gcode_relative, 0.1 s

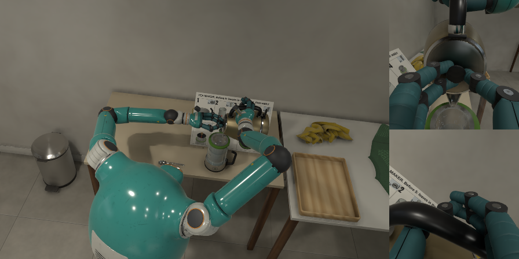R 626 -46 425, 85 52 -8, 41 -55 72, 0, tips 0 3 141, 12 3 144, -12 4 144. L 545 15 311, 52 -86 -2, -86 -52 -1, 5, tips 0 18 145, 12 -8 146, -12 0 145. Base. Camera -516 -492 1469, 59 36 -72, 58 -81 7

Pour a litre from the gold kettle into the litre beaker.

T1 G91 G1 X-1.6 Y3.1 Z1.3 A-0.5 B-0.1 C-0.3 S0.0
T2 G91 G1 X-0.8 Y1.6 Z-0.1 A-0.4 B-0.5 C0.0 S0.0
